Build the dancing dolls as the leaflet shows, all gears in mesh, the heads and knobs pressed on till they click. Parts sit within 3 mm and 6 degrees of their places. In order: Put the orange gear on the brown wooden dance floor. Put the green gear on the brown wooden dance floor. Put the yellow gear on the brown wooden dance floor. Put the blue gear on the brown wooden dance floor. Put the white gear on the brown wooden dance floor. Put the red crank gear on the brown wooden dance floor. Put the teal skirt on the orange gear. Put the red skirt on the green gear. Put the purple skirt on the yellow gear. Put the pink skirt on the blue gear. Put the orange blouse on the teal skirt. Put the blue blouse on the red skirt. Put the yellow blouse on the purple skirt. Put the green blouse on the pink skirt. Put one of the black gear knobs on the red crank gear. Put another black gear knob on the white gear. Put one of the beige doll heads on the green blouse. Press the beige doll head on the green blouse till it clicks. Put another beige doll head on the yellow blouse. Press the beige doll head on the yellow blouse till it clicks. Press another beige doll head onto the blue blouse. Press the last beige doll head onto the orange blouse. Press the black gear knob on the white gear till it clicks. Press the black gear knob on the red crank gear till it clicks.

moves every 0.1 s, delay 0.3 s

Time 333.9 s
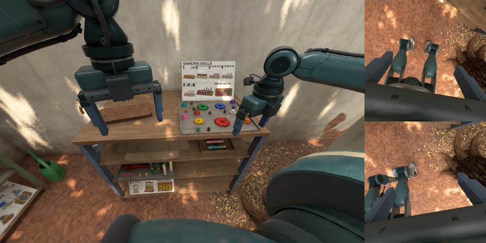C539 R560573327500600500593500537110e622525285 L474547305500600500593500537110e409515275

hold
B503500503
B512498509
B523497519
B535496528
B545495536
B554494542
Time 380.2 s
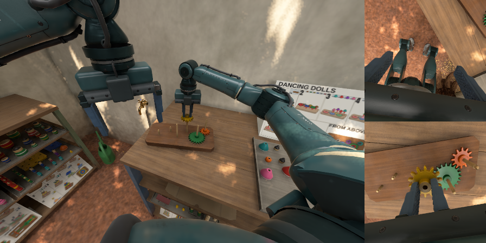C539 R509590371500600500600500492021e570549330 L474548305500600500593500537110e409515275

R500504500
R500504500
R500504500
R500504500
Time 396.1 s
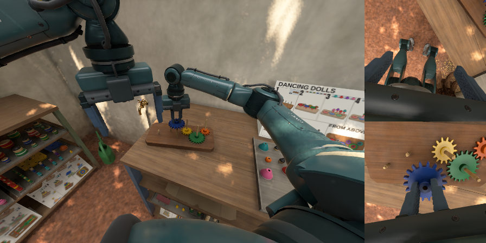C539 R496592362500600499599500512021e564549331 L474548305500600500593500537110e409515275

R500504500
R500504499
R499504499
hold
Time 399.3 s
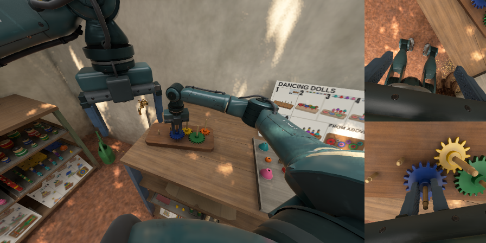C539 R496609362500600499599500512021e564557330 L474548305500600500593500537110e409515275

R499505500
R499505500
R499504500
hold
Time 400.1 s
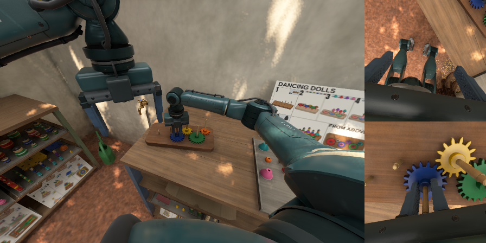C539 R496613362500600499599500512021e564559330 L474548305500600500593500537110e409515275

hold
hold
hold
hold
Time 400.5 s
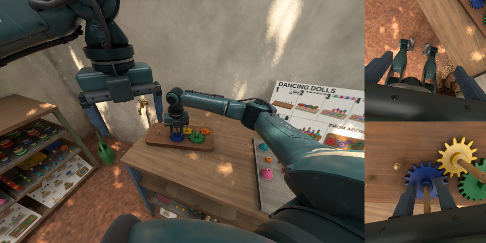C539 R496613362500600499599500512036e564559330 L474548305500600500593500537110e409515275

hold
R500497500
R500493500
R500485499501501500500e503491502
R501478499
R502473500500501500500
R501470501499502500500
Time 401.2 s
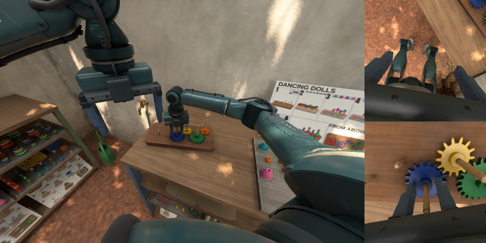C539 R496609362500600500599500511036e564556330 L474548305500600500593500537110e409515275

R500469501
R499469501500502500500
R502474499
R507480497500502500500
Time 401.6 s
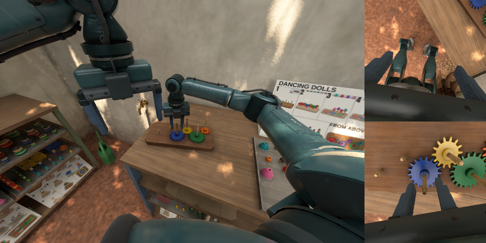C539 R497598362500600500600500509036e564552331 L474547305500600500593500537110e409515275

R515488496
R522494494500502500500
R531498491500503500500e531498493
R537499489500503500500
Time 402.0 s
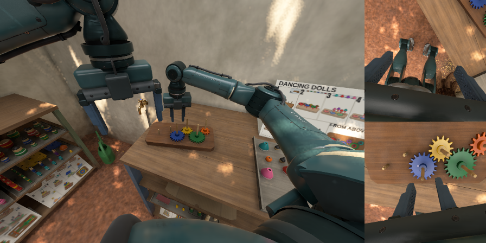C539 R499588361500600500600500507036e565548331 L474547305500600500593500537110e409515275

R542500487499503500500
R545501486499504500500
R547500488500505500500
R548500489500505499500
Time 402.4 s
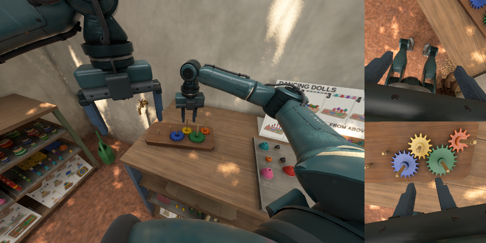C539 R515587356500600500600500502036e582547326 L474547305500600500593500537110e409515275

R547501488499504499500
R546501486499504500500
R547500486500505500500
R548498486500505500500
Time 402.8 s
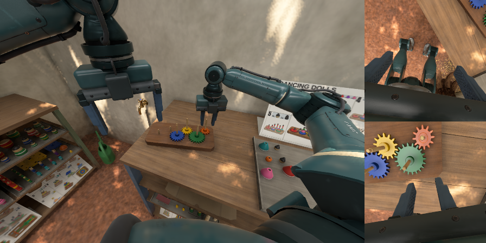C539 R535587351500600500600500495036e600547316 L474547305500600500593500537110e409515275

R548499486499505500500
R548500485499505500500
R548501485500506499500
R549501484500506499500
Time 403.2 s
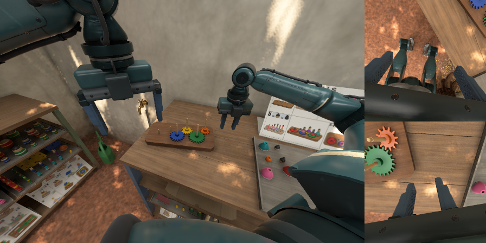C539 R555587344499600500599501488036e615544300 L474547305500600500593500537110e409515275

R548502484500505500500
R548503484499505500500
R547503484500505500500
R547503483500505500500e509492457
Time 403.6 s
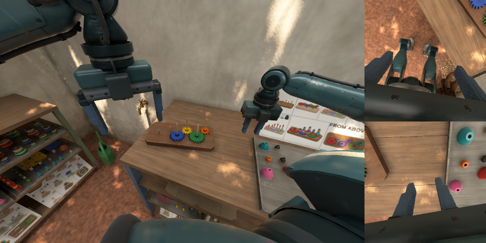C539 R576587337500600500598500480036e625540281 L474547305500600500593500537110e409515275

R545503481500505499500
R543503480500505499500
R543504479499505500500
R544505478500505500500e500497463
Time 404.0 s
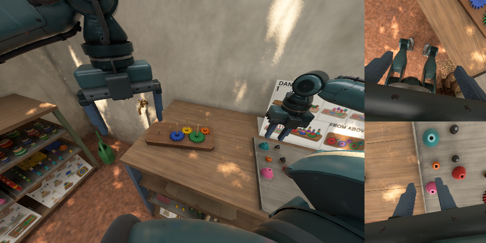C539 R596588329500600500596500473036e629535262 L474547305500600500593500537110e409515275

R544506478500505500500
R542506479500505500500
R543506478499505499500
R543504479500504499500
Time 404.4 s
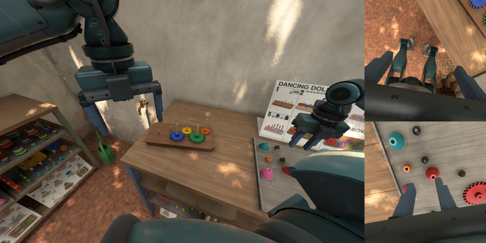C539 R612591321500600500594501467036e629535249 L474548305500600500593500537110e409516275

R544505478500504500500
R543506477500504500500e495503481
R543507477500503499500
R543506477500503499500
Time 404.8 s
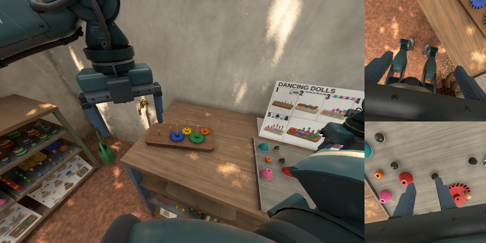C539 R633594310499600500591501460036e627533236 L474548305500600500593500537110e409515275

R542505477500503500500
R540506477500503500500
R537507479
R533509482
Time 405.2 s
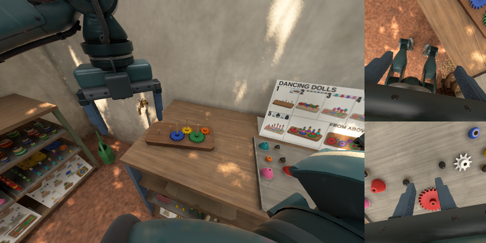C539 R651596300499600500589501455036e625533230 L474547305500600500593500537110e409515275

R525515486500501499500
R517523491
R510526495
R506526498
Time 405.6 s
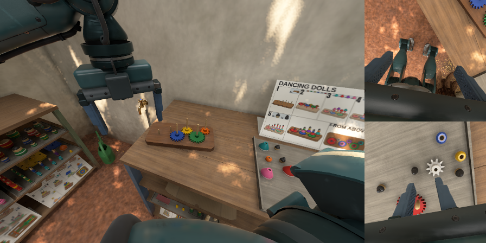C539 R665600292499600500589501453036e625535229 L474547305500600500593500537110e409515275

R503522500e502512503
R501517501
R499514500
R499513500
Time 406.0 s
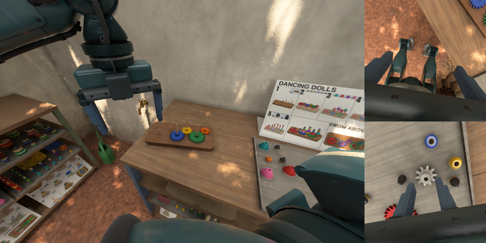C539 R668610290500600500588500453036e626538230 L474547305500600500593500537110e409515275

R499509500
R500506500
hold
R500501500
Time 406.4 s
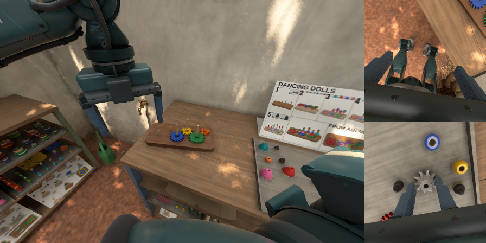C539 R668617290500600500588500453036e626543231 L474548305500600500593500537110e409515275

R500500500500500500494
hold
hold
R500500500500500500494
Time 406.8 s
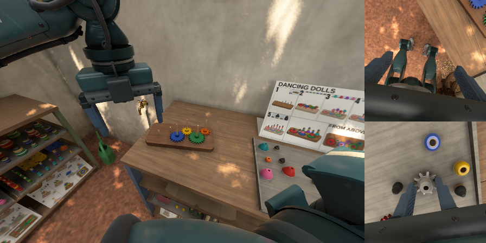C539 R668618290500600500588500453036e626543231 L474548305500600500593500537110e409515275

hold
R500500500500500500494
hold
R500500500500500500494
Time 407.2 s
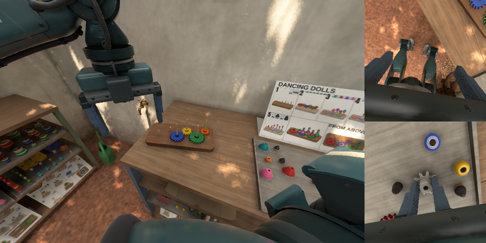C539 R668618290500600500588500453024e626543231 L474548305500600500593500537110e409515275

hold
R500500500500500500494
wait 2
R500497500
R500492500
R500485501500499500500
R498478502
R494472503500499500500
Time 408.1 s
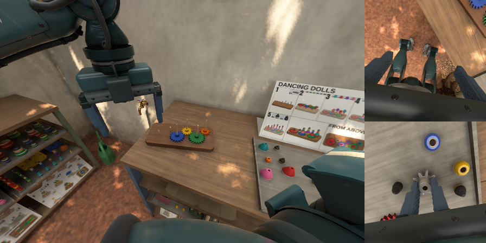C539 R668617290500600500588500453021e626543231 L474548305500600500593500537110e409515275

R489469505500498500500
R481471510
R474476515499498501500
R464483519499498501500
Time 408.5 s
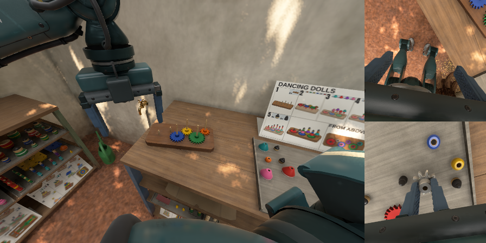C539 R666607291500600500589500455021e625538229 L474548305500600500593500537110e409515275

R457489521500497500500
R454492523501497500500e501499505
R454492524500497501500
R456492525500497501500
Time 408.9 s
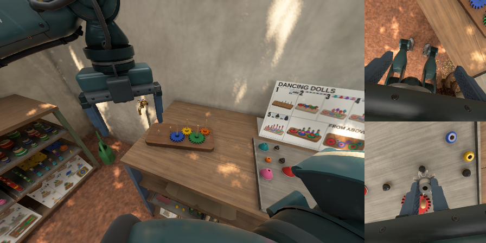C539 R656598297500600499590500457021e625535229 L474548305500600500593500537110e409515275

R457491525500496501500
R456491525500496500500
R458491524500496500500e505503524
R458490523500496501500
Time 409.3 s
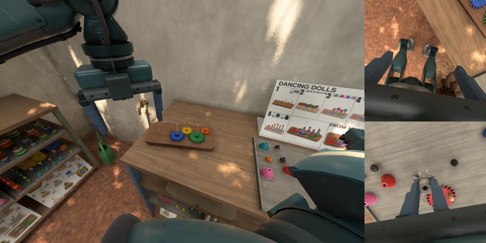C539 R634593309500600500592500462021e627532236 L474547305500600500593500537110e409515275

R456489523500496501500
R455491523500496500500
R455492524500496500500
R455494523500496501500
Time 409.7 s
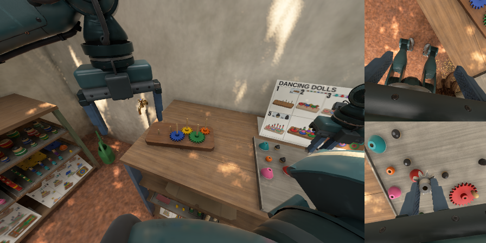C539 R616589319500600500595500467021e629533247 L474547305500600500593500537110e409515275

R455495522500496501500
R456494521501496500500
R457492520501496500500
R456492519500496500500
